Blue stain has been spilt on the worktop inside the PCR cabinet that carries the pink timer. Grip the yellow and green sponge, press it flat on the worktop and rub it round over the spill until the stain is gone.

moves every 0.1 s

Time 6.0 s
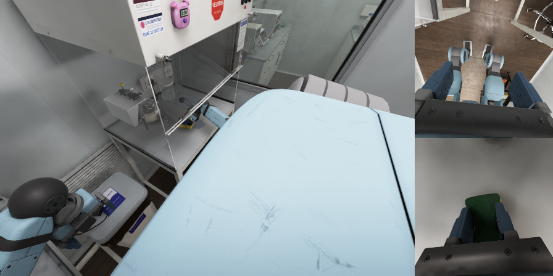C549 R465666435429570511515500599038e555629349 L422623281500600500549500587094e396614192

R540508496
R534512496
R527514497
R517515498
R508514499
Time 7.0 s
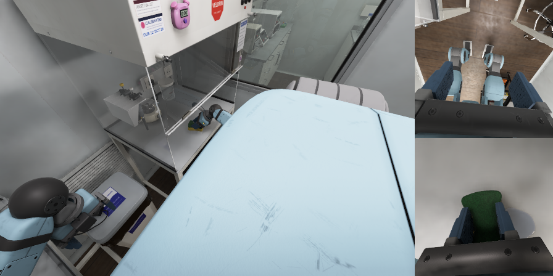C549 R481673434428569511515499599039e566629345 L422623281500600500549500587094e396614192

R529506498e517500491
R532505506e515497497
R528505516e506494506
R518505526
R507505532
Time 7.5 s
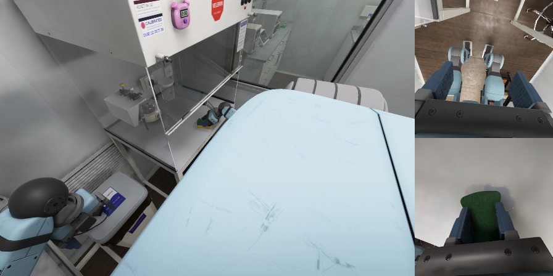C549 R494673441428569511515500599039e571627346 L422623281500600500549500587094e396614192

R494505532
R483505528
R473505518
R468504508
R468505495e481506499
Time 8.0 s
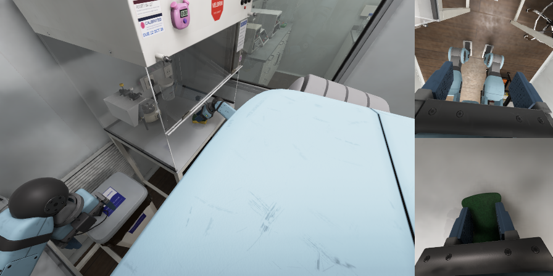C549 R483673451429569511515500599039e558623357 L422623281500600500549500587094e396614192

R471505483e489511489
R480505473
R490505468
R504505468
R515505471499500500500
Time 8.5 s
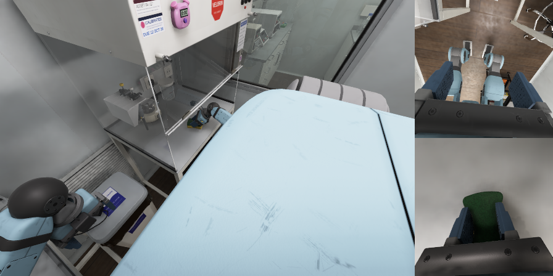C549 R478673438429569512515499599039e562628348 L422622281500600500549500587094e396614192

R525505480e524504481
R530505491e520501487
R530505505
R527505517
R519505526
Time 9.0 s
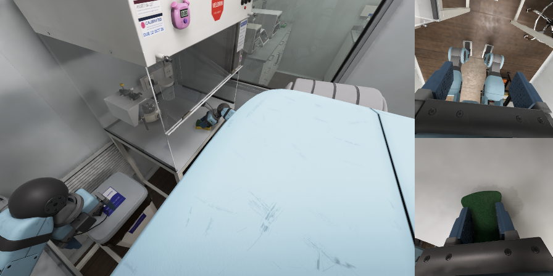C549 R493673438428569511515500599039e572627344 L422623281500600500549500587094e396614192

R508505531
R494505532
R483505528e469494523
R473505519
R467505507
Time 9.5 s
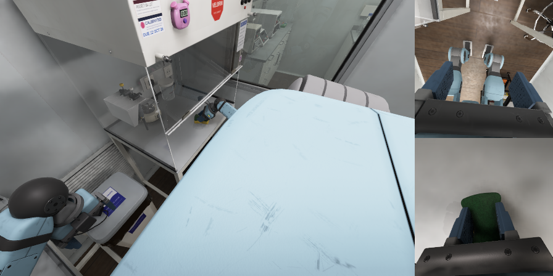C549 R486673451429569511515500599039e560623356 L422623281500600500549500587094e396614192

R468504494
R471505483
R480505474e502512483
R491505468e511514477
R504505467
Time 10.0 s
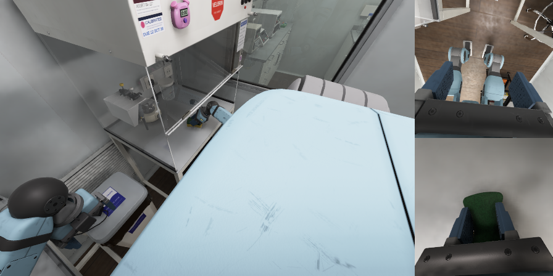C549 R477673440429569512515499599039e560627350 L422622281500600500549500587094e396614192

R515505471
R525505481
R530505492
R530505505
R527505516e504495505
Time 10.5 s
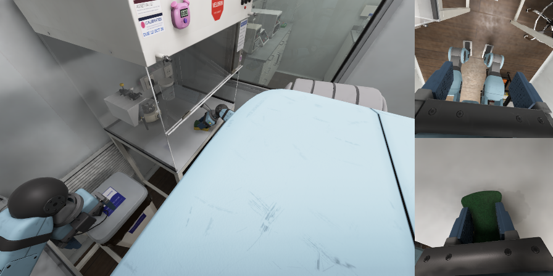C549 R491673435429569511515499599039e572628344 L422622281500600500549500587094e396614192

R519505526e493494513
R507505531
R494505532
R483505528
R473505519
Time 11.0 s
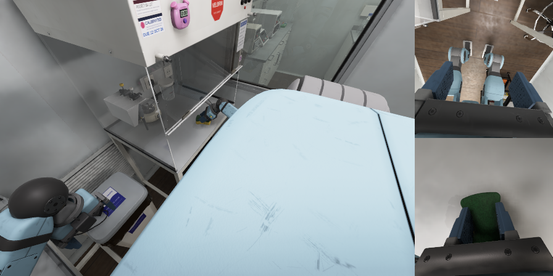C549 R490673450428569511515500599039e564623354 L422623281500600500549500587094e396614192

R468505508
R467505494e481505499
R471505482e490510490
R480505473e503512483
R491505468e513512479
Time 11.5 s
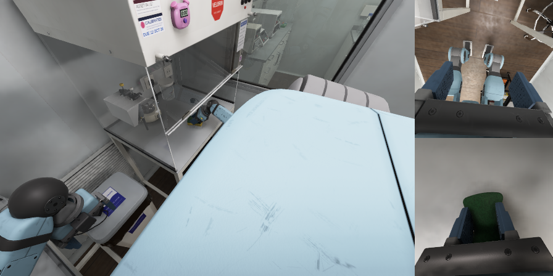C549 R477673445429569511515499599039e558626353 L422623281500600500549500587094e396614192

R504505468e520510477
R513505471
R510505482
hold
hold
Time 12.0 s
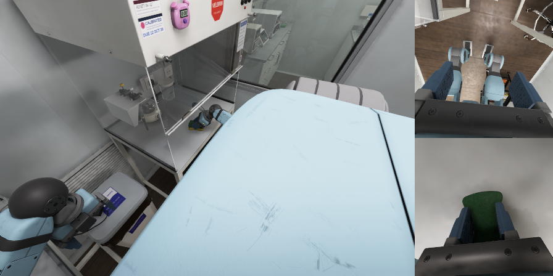C549 R480673434429569512515499599039e567629345 L422623281500600500549500587094e396614192

hold
R496497499
R490489499
R477485502
R465484504
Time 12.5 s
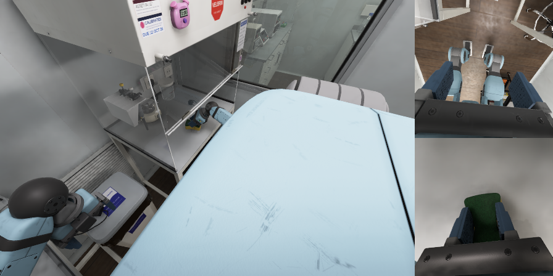C549 R473668434429569511515500599038e565628347 L422623281500600500549500587094e396614191

R459489505e470500512
R458494505e466501510
R458498505e465499510
R459502505e465498509
R463506503e466498507
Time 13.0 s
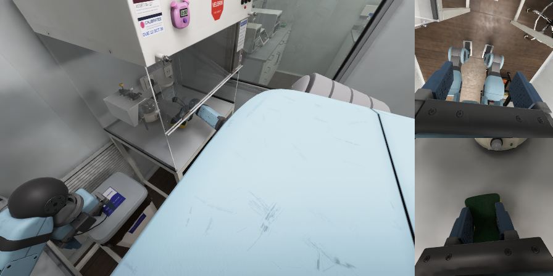C549 R450667437429569511515500599038e547627353 L422622281500600500549500587094e396614192

R470509503
R480510503
R489510501
R495506500
hold
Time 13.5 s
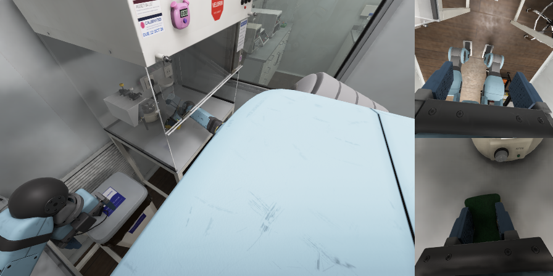C549 R442671438429569511515500599038e536626355 L422623281500600500549500587094e396614192

hold
hold
R500502500500500500540
R500502500500500500540
R500502500500500500540
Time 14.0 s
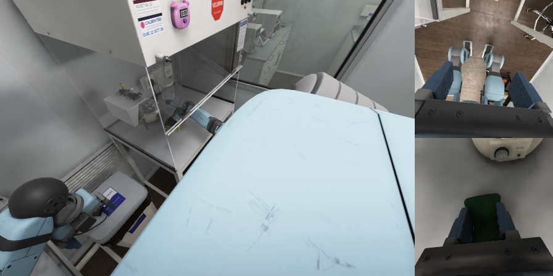C549 R442671438429569511515500599052e536626355 L422623281500600500549500587094e396614192

R500501500500500500540
R500500500500500500531
hold
hold
hold
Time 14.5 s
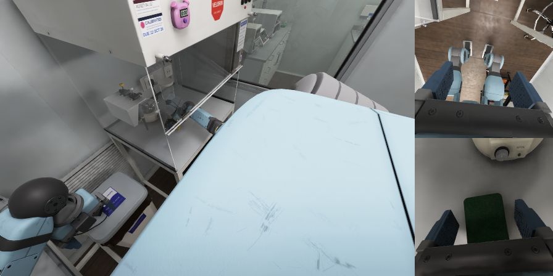C549 R442671438429569511515500599094e536626355 L422623281500600500549500587094e396614192

R503496500
R507488499
R515484497
R525484494
R534489491e534505490
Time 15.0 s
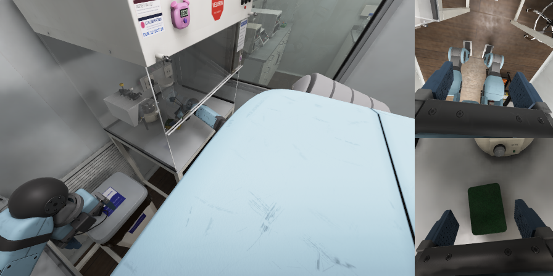C549 R451664436429570511515499599094e545627354 L422623281500600500549500587094e396614192

R541494489e538505486
R544498486e541504483
R545499485e541502482
R545500485e540501482
R545501486e538499481
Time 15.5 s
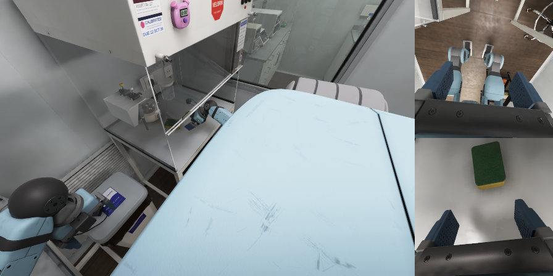C549 R476663428429570511515499599094e568628344 L422623281500600500549500587094e396614192

R545502486e536498480
R544502485e535496478
R544501484e534496477
R545501484e532495476
R542501485e529494477
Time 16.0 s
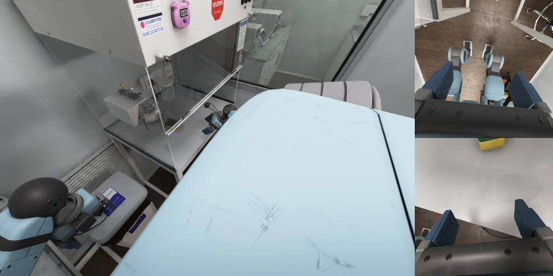C549 R498664420429569511515499599094e587626332 L422623281500600500549500587094e396614192

R538501486e525494479
R532501489e520495482
R524500492
R514501495
R505501498
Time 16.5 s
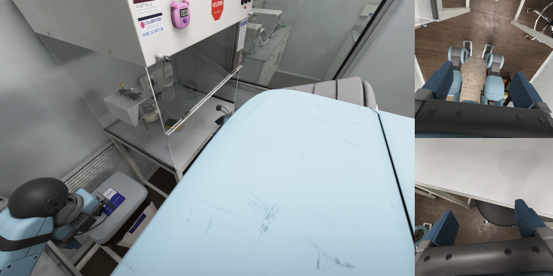C549 R514664414429569511515500599094e597624323 L422623281500600500549500587094e396614192

hold
R500500500
hold
hold
hold
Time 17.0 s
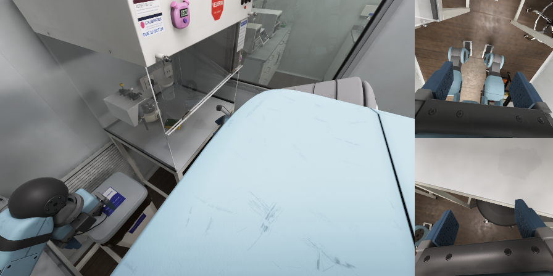C549 R514664414429569511515500599094e597624323 L422623281500600500549500587094e396614192

hold
hold
hold
hold
hold
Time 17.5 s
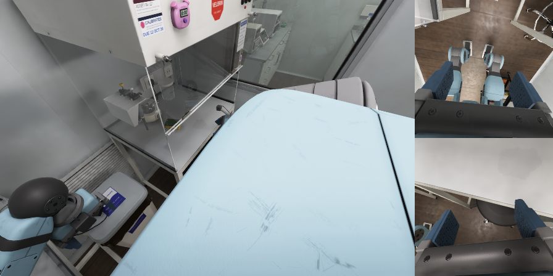C549 R514664414429569511515500599094e597624323 L422623281500600500549500587094e396614192

hold
hold
hold
hold
